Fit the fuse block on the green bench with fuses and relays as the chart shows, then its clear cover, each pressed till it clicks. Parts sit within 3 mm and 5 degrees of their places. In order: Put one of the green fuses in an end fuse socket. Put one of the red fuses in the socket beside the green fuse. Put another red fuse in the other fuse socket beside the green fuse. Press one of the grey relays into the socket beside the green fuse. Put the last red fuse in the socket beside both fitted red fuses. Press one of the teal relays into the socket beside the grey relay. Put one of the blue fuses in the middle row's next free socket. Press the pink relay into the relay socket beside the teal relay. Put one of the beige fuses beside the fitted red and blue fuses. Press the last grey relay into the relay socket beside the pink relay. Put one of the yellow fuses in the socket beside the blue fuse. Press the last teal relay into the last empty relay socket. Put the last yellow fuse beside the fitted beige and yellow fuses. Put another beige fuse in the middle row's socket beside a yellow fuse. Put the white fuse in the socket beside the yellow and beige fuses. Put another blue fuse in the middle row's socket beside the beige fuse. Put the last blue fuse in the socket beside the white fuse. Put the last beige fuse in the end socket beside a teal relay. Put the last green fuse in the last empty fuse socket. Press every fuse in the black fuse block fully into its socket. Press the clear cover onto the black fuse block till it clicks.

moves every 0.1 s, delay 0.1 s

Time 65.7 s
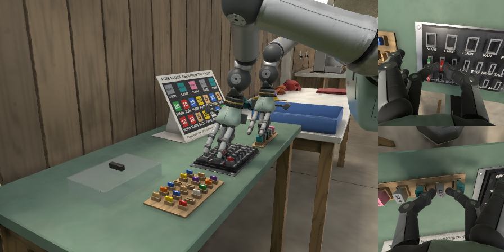C515 R575581530494599490447488416015t500483645i523602629m500515647r477602629e626480586 L528580475480598497551512585000t500510644i523422645m500494646r477422645e531475413

R500495499t500501500m500499500 L503501498
R500491499t500508496i500498502m500487494r500498502 L504501498500500499500
R500488499t500517492i500494505m500474486r500494505e502492498 L502500499498500496500
R500486499t500523488m500466479e503490498 L500500500495500492500
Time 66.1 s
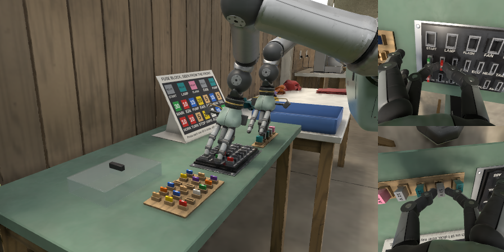C515 R575579530494599490447488416011t500485645i523602630m500513646r477602630e627479586 L529580475482598497551512585000t500510644i523422645m500494646r477422645e531475413

R500484499i500494505m500467481r500494505 L498502501494500491500
R501483499i500494505r500494505 L497503501496500492500
R501489499i500494505r500494505 L498505500498500495500
R501496499i500493505r500493505 L499507499
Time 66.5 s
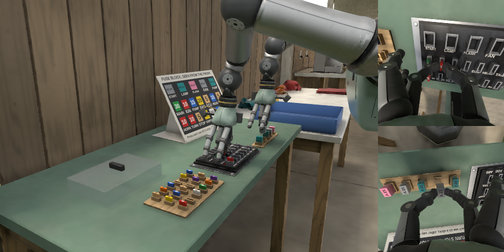C515 R575573530494599490447488416009t500486644i523595636m500512645r477595636e629475585 L528581476493599490552512584000t500509643i523422645m500494646r477422645e531477416

L500507498
hold
Ri500497502r500497502
hold
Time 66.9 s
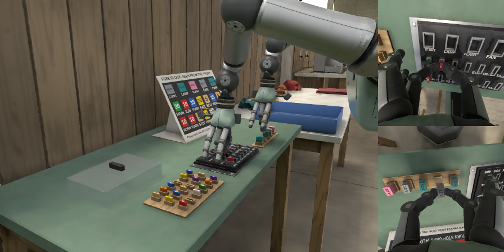C515 R575572530494599490447488416009t500486644i523589640m500512645r477589640e629476585 L528582476494599490552512584000t500509643i523422645m500493646r477422645e531477417

hold
hold
R499499498
hold
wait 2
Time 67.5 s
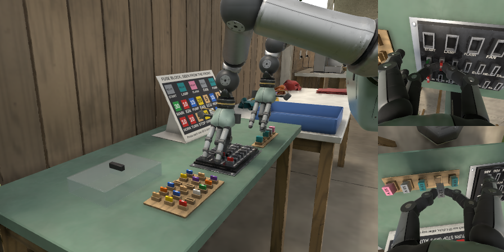C515 R575572530494599490447488416009t500486644i523587641m500512645r477587641e629475585 L528582476494599490552512584000t500509643i523422645m500493646r477422645e531477417

R498494497 L500502499t500489495m500518491
R495489493 L500501498t500501500m500501500
R487488486501499501500 L500499498m500500501
R479490478 L500496498t500501500m500500499
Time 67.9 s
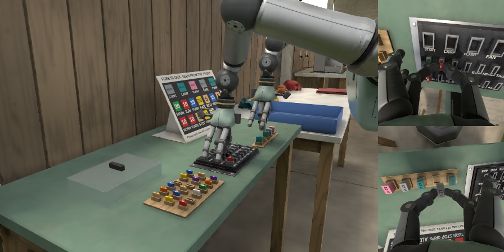C515 R573570528493599490447488416009t500486644i523587641m500512645r477587641e626473583 L528582476494599490552512584001t500510644i523422645m500492646r477422645e531477417

R471491471501500501500e464487478 L499488497m500500499
R465492467501500502500e460488473 L497479493t500501500m500500499
R463493466501500503500e460491470 L492478478500500501500m500499500e506478482
R463495465e461494468 L486482464t500502500i500489494m500496500r500489494e506476470
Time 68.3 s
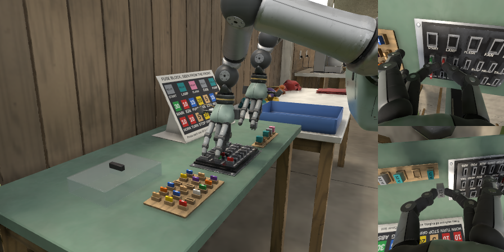C515 R559566516492599491448488415009t500486644i523587641m500512645r477587641e609468572 L526576474494599490552512584002t500511644i523422645m500492646r477422645e532471412

R463496464501500502500 L483487455t500502501i500486492m500496501r500484491e503485461
R462499465502500503500 L483493451t500502501i500482490r500481488e501494456
R462500465501500503500 L482496449i500486491r500486490e502498456
R463500465501500503500 L481496450i500490493m500499500r500490492
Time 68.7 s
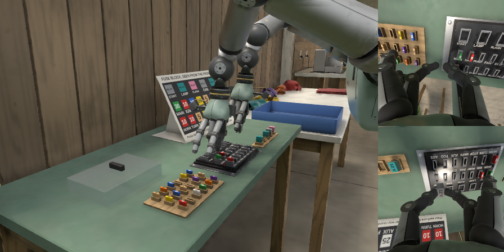C515 R541565500489599493448489415009t500486644i523587641m500512645r477587641e593467556 L518571454493599490552512584008t500513644i523407636m500488646r477406636e533466392

R464500466 L481497451t500501500i500493494m500499500
R465502467501500502500 L481499451r500496497e505508459
R466506469501500503500 L481501453e505511462
R469509471501500503500 L481504454e506511467
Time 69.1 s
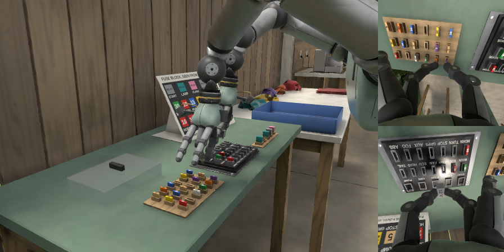C515 R525566485486599495449489415009t500486644i523587641m500512645r477587641e581470538 L509571432494599490552512584009t500514645i523398630m500487646r477398629e536469373

R476511477 L481506454e508510469
R484511484500500502500 L481507453
R492510492 L483510457
R498509498 L486514463
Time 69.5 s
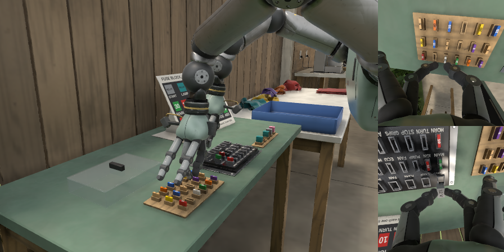C515 R514571476484599496449488415009t500486644i523587641m500512645r477587641e576474528 L500574411494599490552512584009t500514645i523398629m500487646r477397629e540474359

L491517477
R501501502 L496519491
L500515499
L502509501
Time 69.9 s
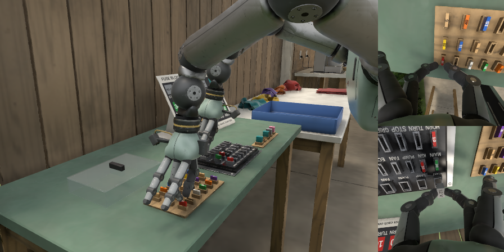C515 R514574476484599496449488415009t500486644i523587641m500512645r477587641e575475528 L496582402494599490552512584009t500514645i523398629m500487646r477397629e540479356

R502499500 L502504501
hold
hold
hold
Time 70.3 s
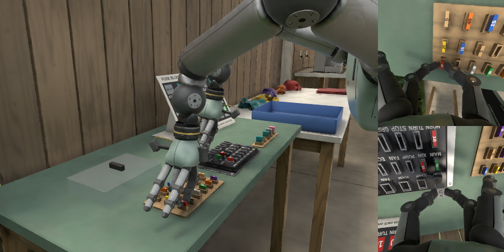C515 R514574475484599496449488415009t500486644i523587641m500512645r477587641e575475528 L496584402493599490552512584009t500514645i523398629m500487646r477397629e539480356

hold
hold
R502499501
R503499502 L502498502
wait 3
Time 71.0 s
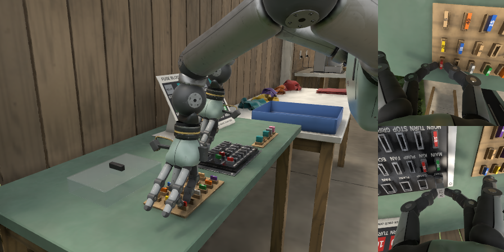C515 R514574476484599496449488415009t500486644i523587641m500512645r477587641e576475529 L497584403493599490552512584009t500514645i523398629m500487646r477397629e539479356

R502504500 L501500500t500499500m500501500
R503508499 L501501500t500496500m500505500
R503508500
R503506500 Lt500496500m500505500
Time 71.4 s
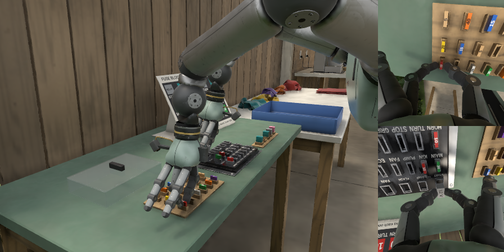C515 R515576476484599496449488415009t500486644i523587641m500512645r477587641e575477529 L496584403493599490552512584006t500513645i523398629m500489647r477397629e539480356

R504503500t500522489m500469483 Lt500496500m500505500
R504501499 Lt500497498m500507497
R501501500498500497500 Lt500488494i500505504m500520489r500503502
R498502501496499493500 Lt500480489i500506505m500530480r500506505
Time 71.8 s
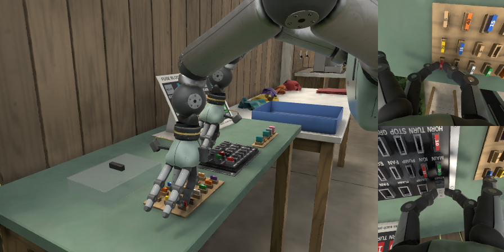C515 R516577475484599496449488415009t500486644i523587641m500513645r477587641e575478529 L496584403493599490552512584001t500511645i523398629m500492647r477397629e539480356

R497503502496500493500 L501496501t500478488i500506505m500532479r500507505
R498504502496500494500 L501492501i500506505r500506505
R500506502 L502489500i500506505r500506505
R501507501 L502487500i500507505r500507505
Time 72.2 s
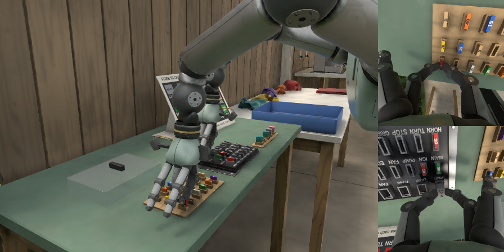C515 R514578476493599490448488416009t500486644i523587641m500513645r477587641e574480529 L497582403493599490552512584000t500510644i523405635m500493646r477405635e540479356

R501508501 L501487501i500507504
R501510501 L500490501i500505504r500506504
R501511501e498504496 L500494501i500506504r500506504
R502511501t500520490m500467481 Li500507504r500506504
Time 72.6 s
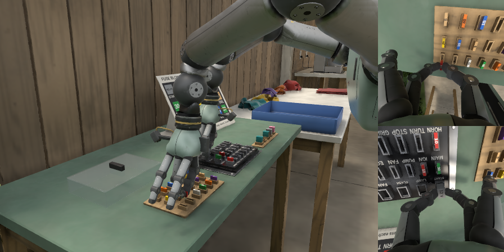C515 R514579476493599490448487416009t500487643i523587641m500513645r477587641e574481528 L497578403493599490552512584000t500510644i523412640m500493646r477411640e541477355

Li500503502r500504502
R502509500500500499500
Li500501500
Li500500499r500502501
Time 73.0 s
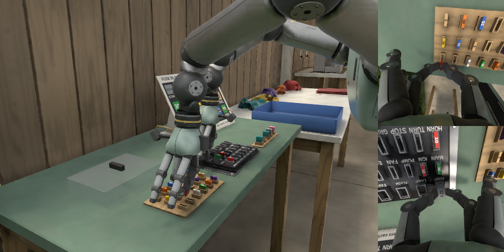C515 R514579476493599490448488416009t500487643i523587641m500513645r477587641e574480528 L497578403493599490552512584000t500510644i523415643m500493646r477417643e541477355

hold
Li500502501r500503501
L500500500i500505502
hold
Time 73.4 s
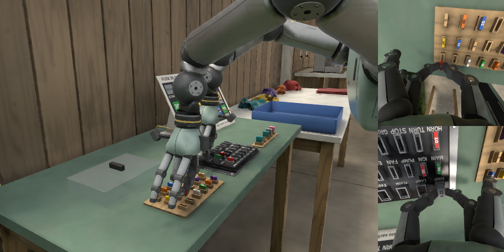C515 R514579476493599490448488416009t500487643i523587641m500513645r477587641e574480528 L497578403493599490552512584000t500510644i523418643m500493646r477420644e541477355

Lr500503501
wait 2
R502505500t500511496m500482493
R502502500t500501500m500499500 L500498501
R502500501t500499500m500500501 L502494502
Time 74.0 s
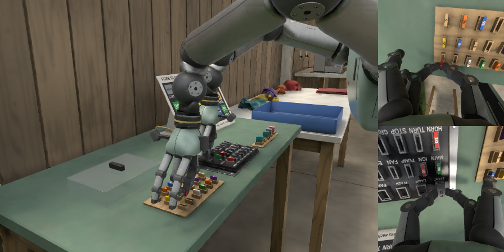C515 R514579476494599490448488416009t500486643i523587641m500513645r477587641e574480528 L497578403493599490552512584000t500510644i523422645m500493646r477422645e541477355

R502497501m500501500 L505490506
R503489501t500499499 L511488516500500501500
R505481503m500500499 L517488526501500502500
R513480511t500499499 L521489535501500502500
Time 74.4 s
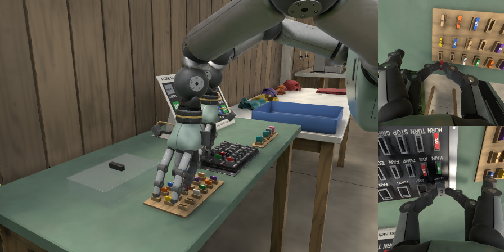C515 R515576476494599490448488415013t500485643i523587641m500515646r477587641e575478529 L499574407493599490552512584000t500510644i523422645m500493646r477422645e541475357

R523484518t500498501i500507495m500502500r500507495 L523491541501500502500
R529487524t500497502i500508494m500503501r500508494 L524494544501500502500
R531490527t500496502i500508494r500508494e518489532 L525495543502500502500
R533493527i500509493r500509493e520490532 L527496542502500502500
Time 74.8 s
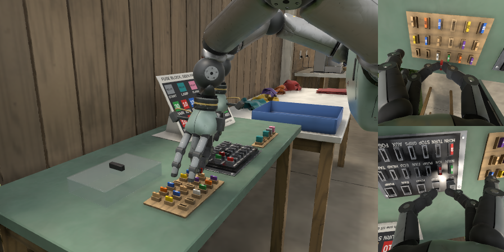C515 R524570484493599490448488416017t500483644i523592638m500517646r477592638e582472543 L509571425489599492552513585000t500510644i523422645m500493646r477422645e537471368

R534495526i500509493r500509493 L528497541502500502500
R534498526i500507494m500501500r500507494 L528499541502500502500e493492536
R534500527 L528502542502500502500
R534501527 L528503542502500503500
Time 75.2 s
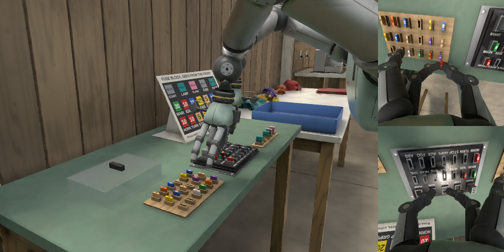C515 R539568496493599490448488416020t500481645i523601630m500518646r477601630e592470557 L521570443486599494551512585000t500509644i523422645m500493646r477422645e534468383

R534502526i500502498r500502498 L528504542
R533503527i500503498r500503498e526500526 L526505541502500502500
R534504528e528500526 L523508538502500502500
R533506527i500504496r500504496e528504525 L518510528501501502500
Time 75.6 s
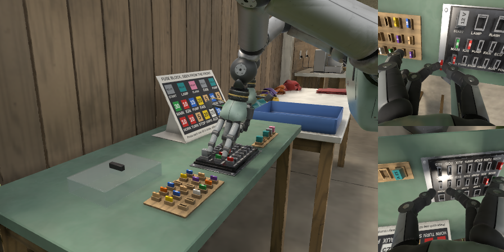C515 R552569506493599489448488416020t500481645i523599632m500518646r477599632e601470567 L531572460482598496551512585000t500509644i523422645m500493646r477422645e533468398

R531509527i500502498r500502498 L513511520
R528512524 L507511510501500501500
R525514520 L503509503
R515517511 L501505499501500500500
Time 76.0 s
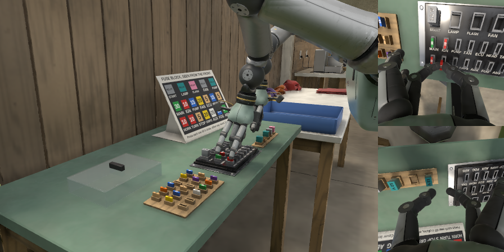C515 R567574520493599489448487416020t500481645i523602629m500518646r477602629e617475580 L537578470480598497551513585000t500509644i523422645m500493646r477422645e532471411

R506518503
R502514499
R500509498
R500504498
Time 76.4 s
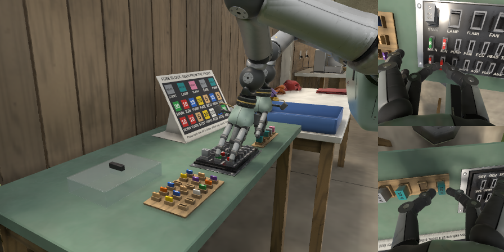C515 R569581522494599489448488416020t500481645i523602629m500518646r477602629e616479581 L537578470480598498551512585000t500509644i523422645m500493646r477422645e532471411

hold
R501499499
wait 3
R500499498 L501500499
hold
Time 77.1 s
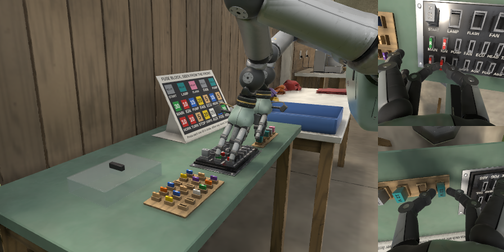C515 R569582521494599490448488416020t500481645i523602629m500518646r477602629e615479581 L537578470480598498551512585000t500509644i523422645m500493646r477422645e532471411

hold
hold
R501498499t500503500m500497500 L501502499
Rt500504500m500496500 L501504499
R500498499t500504500m500496500 L501504500
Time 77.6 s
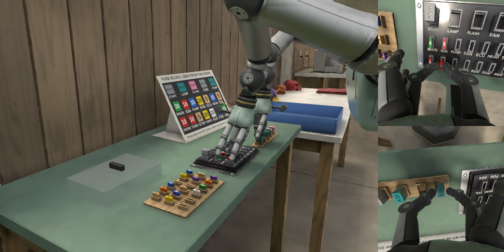C515 R569581521494599489448488416019t500481645i523602629m500517646r477602629e615479581 L537579469480598498551512585000t500509644i523422645m500493646r477422645e531472411

Rt500504500m500495500 L502502500
Rt500504500m500495500 L503501498
Rt500504499m500494498 L504501497500500499500
Rt500512495i500495504m500481491r500495504 L502501498497500495500
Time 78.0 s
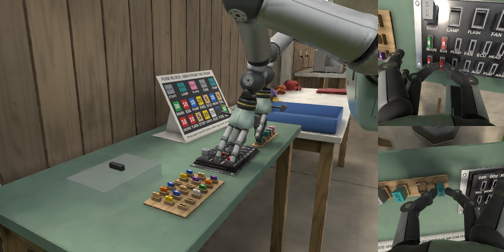C515 R569581521494599489448488416013t500484645i523602629m500514647r477602629e615479581 L538580469480598498551512585000t500509644i523422645m500493646r477422645e531473411

Rt500520489i500494505m500469482r500494505 L500501500495500492500
Rt500523488i500494505m500467480r500494505 L499502501495500491500
R501499499t500523488i500494505r500494505 L498503501495500492500
R501495499t500522489i500494505m500467481r500494505 L499505501
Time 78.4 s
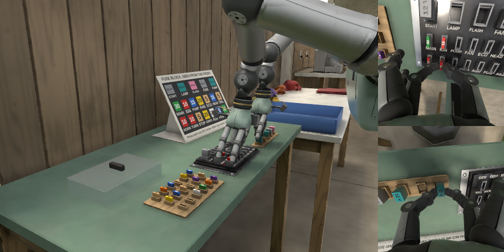C515 R569581521494599490448488416009t500486644i523597634m500513646r477597634e615479581 L537581470491599491552512585000t500509643i523422645m500493646r477422645e531474413

R501490499i500493505r500493505e502492498 L500508501
R501487499i500493504r500493504 L500507500
R500485498i500494504r500494504
R500484499i500493504r500493504
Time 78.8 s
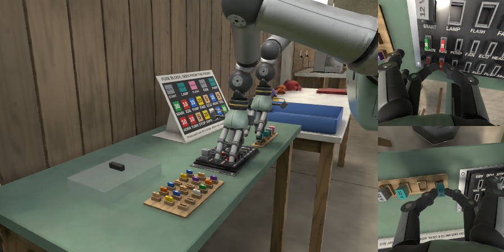C515 R569577521494599490448488415009t500486644i523589640m500513646r477589640e617475580 L537582470493599489552513584000t500509643i523422645m500493646r477422645e531475414

R501485499i500493504r500493504
R500490499
R500496499
Ri500497501r500497501
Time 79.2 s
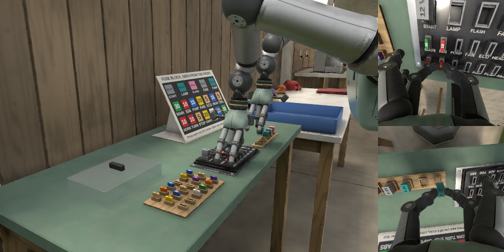C515 R569572521494599490448488416009t500486644i523582643m500513646r477582643e619474580 L537582470493599489552513584000t500509643i523422645m500493645r477422645e531475414

hold
Ri500497501r500497501 Lt500485492m500525486
L501502499t500495498m500509497
R500499499 L501500499t500501500m500500501
R498494497 L501499499m500499500
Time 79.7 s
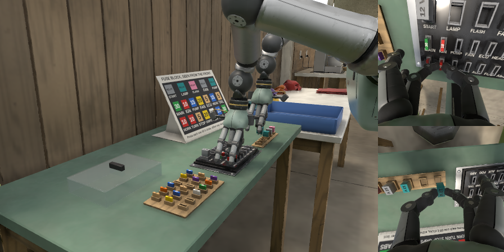C515 R569572521494599489448488416009t500486644i523579645m500513646r477579645e618473580 L537582470493599489552513584000t500510644i523422645m500492646r477422645e531475414

R495489494 L500496499t500501500
R486487487501500501500 L500487498t500501500m500500499e503490496
R476489480501500502500 L498479495t500501500m500500499e505485492
R466491474502500502500 L488479483t500502500i500496498m500498500r500495498
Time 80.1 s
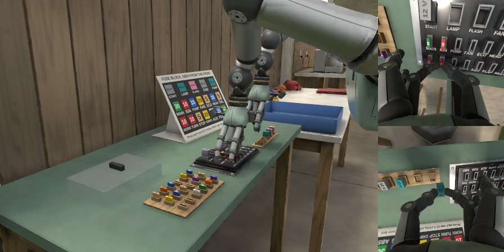C515 R563568516492599490448488415009t500486644i523579645m500513646r477579645e613470576 L536577470493599490552513584002t500511644i523422645m500491646r477422645e532471412

R459494469502500503500e462492467 L478483471i500486492m500497500r500486492
R456497465502500503500e461494464 L473489464t500502501i500483491r500483491
R456499464501500503500e462499462 L471493461t500502501i500486491m500498500r500484490
R457502466501500503500e465503462 L472496461i500489492r500488491
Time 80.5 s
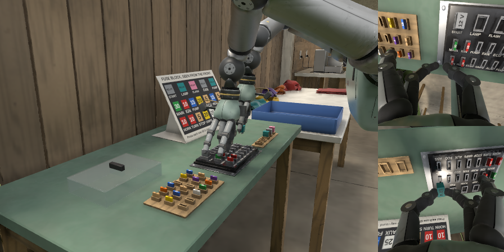C515 R543566502489599493448488415009t500486644i523579645m500513646r477579645e596468560 L525572455494599490552512584007t500513644i523405636m500488646r477405636e532468396

R459504469502500504500e468506461 L473497462i500494495m500499501
R461507470e470509462 L473499463i500491492
R463510472501500503500e473512463 L471500463
R471513479501500503500e480512471 L470501464i500496496
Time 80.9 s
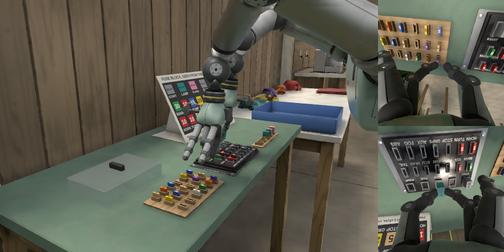C515 R525569488486599495449489415009t500486644i523579645m500513646r477579645e583471543 L512571438494599490552512584009t500514645i523400632m500487647r477404635e534469381

R481513486 L471503464i500496496
R492512494500500502500 L472506465i500497498
R499511499 L473509466i500498498
L476512468i500496497
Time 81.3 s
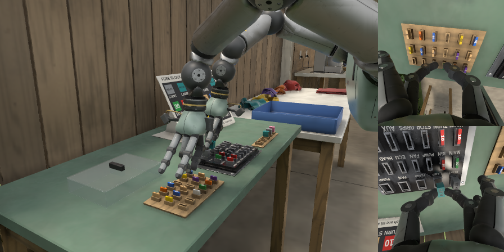C515 R519575484484599496449488415009t500486644i523579645m500513646r477579645e578475537 L498574422494599490552512584009t500514645i523399631m500487647r477404635e535473370

R501501500 L480515473i500498498
L488518483
L496518494
L500514500i500498498e495513501
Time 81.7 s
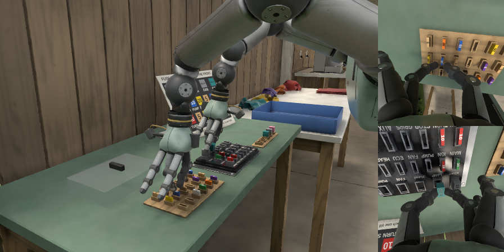C515 R519576484484599496449488415009t500486644i523579645m500513646r477579645e578475537 L492582414494599490552512584009t500514645i523399631m500487647r477404635e534478367

L501508501e496512500
L502503501
L502500501
hold
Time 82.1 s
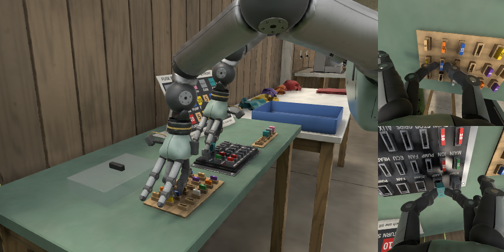C515 R519576484484599496449488415009t500486644i523579645m500513646r477579645e578475537 L492585414493599490552512584009t500514645i523399631m500487647r477404635e534481367

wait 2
R502499501
R502499502 L502499502t500501501
hold
Lt500501500
hold
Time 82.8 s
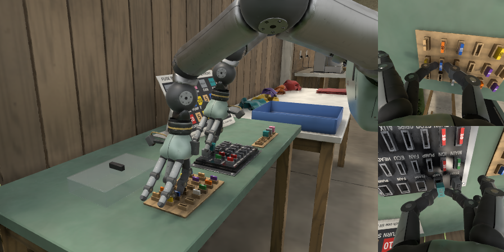C515 R519576484483599496449488415009t500486644i523579645m500513646r477579645e578475538 L492585415493599490552512584010t500515645i523399631m500487647r477404635e533481367

hold
R503502501 L501498500t500496500i500498498m500504500r500494494
R504505502 Lt500495500m500506500
R505504501 L502498500
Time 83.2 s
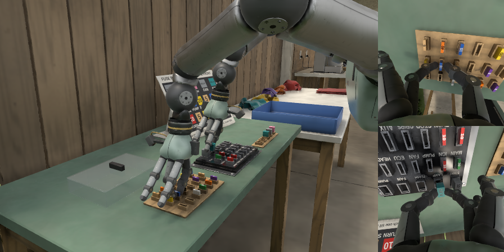C515 R520577485483599496449488415009t500486644i523579645m500513646r477579645e578476538 L492585415493599490552512584007t500514645i523399631m500488647r477403634e534481367

R505501500 Lt500495500m500506500
R502501501498500496500 Lt500496498i500498498m500508496r500495496
R499502502496500493500 Lt500487494i500501500m500521489r500498498
R498503503496500493500 Lt500479488i500504503m500531479r500502501
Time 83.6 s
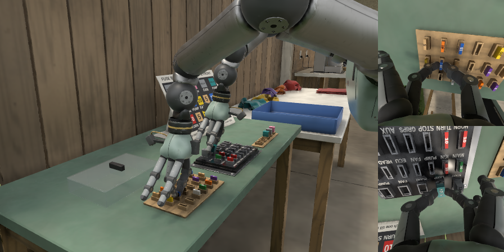C515 R520577485487599494449488415009t500486644i523579645m500513646r477579645e578477539 L492584415493599490552512584001t500511645i523400632m500492647r477401633e534481367

R499504503496500494500 L501498501t500478487i500506505m500533478r500506504
R500506502 L501495500t500477487i500505504m500533478r500506504
R502508501 L501491500t500478488i500503502r500503502
R503509501 L501489499i500503502
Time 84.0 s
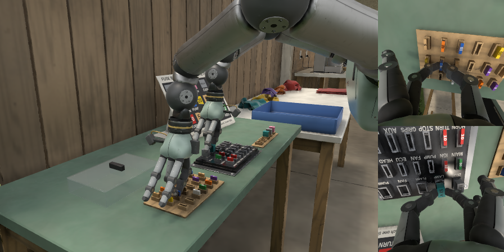C515 R519578485493599489448487416009t500487644i523579645m500513646r477579645e578479539 L492583415493599490552512584000t500509644i523408638m500493646r477411640e534480366

R502510501 L501487499r500499499
R502511501 L500488500i500503502
R502512500 L500490501
R502511501 L500493501
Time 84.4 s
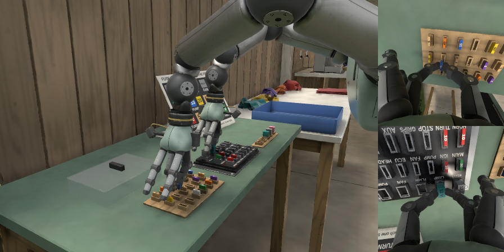C515 R519579485493599489448487416009t500487643i523579645m500513646r477579645e577480539 L492578414493599490552512584000t500509644i523411640m500493646r477415643e535478366

hold
L500499501
hold
hold
hold
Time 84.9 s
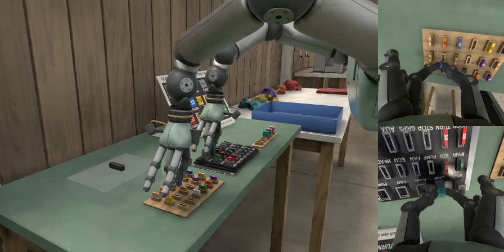C515 R519579485493599489448487416009t500487643i523579645m500513645r477579645e577480539 L492577414493599490552512584000t500509644i523412641m500493646r477416643e535478366

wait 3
R502506501t500511496m500482493 L502495503
R502503501t500501500m500499500 L504490507
R502500501t500499500m500500501 L510488517501500501500
R502497501m500500499 L516488527
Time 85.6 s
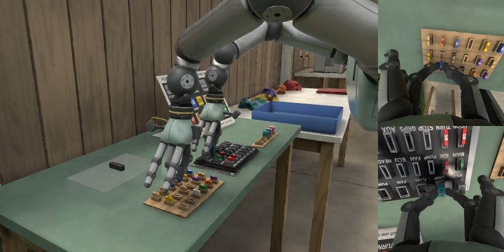C515 R519579485493599489448488416012t500486644i523579645m500516646r477579645e577480539 L494574418493599490552512584000t500509644i523412641m500493646r477416643e535476367

R503487502t500499499m500499499e502491497 L521490535501500502500
R506478505t500499499m500500499 L525492541501500503500
R518479517500500500500t500498500 L527493542501500503500e494492528
R530485529t500497501i500512494m500502500r500512494 L527494543501500502500e494492530
